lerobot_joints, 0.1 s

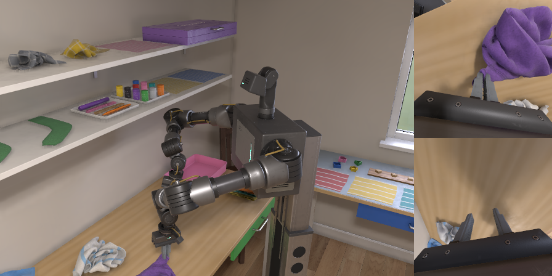R joints 73 46 -101 127 -67 -35 90, 412 -249 153, 24 11 -97, -94 28 -20, 44. L joints 81 6 -118 90 -60 -12 98, 477 66 93, 6 -2 -100, 96 26 5, 4. Torso joints 844. Base. Camera 622 1336 1152, -22 -90 -38, -97 23 2
{"right_j1.pos": 72.9, "right_j2.pos": 46.4, "right_j3.pos": -100.9, "right_j4.pos": 127.2, "right_j5.pos": -67.3, "right_j6.pos": -35.3, "right_j7.pos": 89.7, "right_grip.pos": 40, "left_j1.pos": 80.7, "left_j2.pos": 6.2, "left_j3.pos": -117.8, "left_j4.pos": 89.8, "left_j5.pos": -59.7, "left_j6.pos": -12.1, "left_j7.pos": 98.4, "left_grip.pos": 4, "t1.pos": 843.6, "forward.pos": 0.0, "left.pos": 0.0, "turn_left.pos": 0.0}

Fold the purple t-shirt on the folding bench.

{"right_j1.pos": 72.8, "right_j2.pos": 46.4, "right_j3.pos": -100.9, "right_j4.pos": 127.1, "right_j5.pos": -67.2, "right_j6.pos": -35.4, "right_j7.pos": 89.6, "right_grip.pos": 40, "left_j1.pos": 84.8, "left_j2.pos": 6.9, "left_j3.pos": -116.4, "left_j4.pos": 99.8, "left_j5.pos": -61.8, "left_j6.pos": -18.7, "left_j7.pos": 106.5, "left_grip.pos": 4, "t1.pos": 844.3, "forward.pos": 0.3, "left.pos": 0.0, "turn_left.pos": 0.0}
